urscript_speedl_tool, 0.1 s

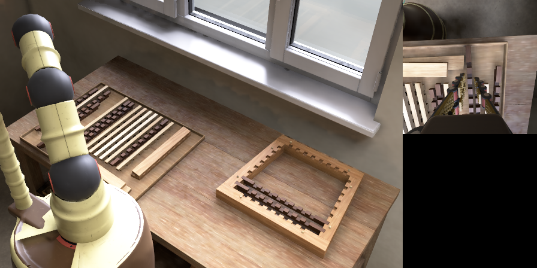R -570 1336 1467, 1 100 0, -79 0 61, 23. Base. Camera 1388, 0 68 73, 100 0 0

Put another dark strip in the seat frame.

speedl(in_tool([-0.008, 0.003, 0.022, 0.01, 0.01, -0.04]), a=5)
rq_move(210)
set_base([0.000, 0.000, 0.00])
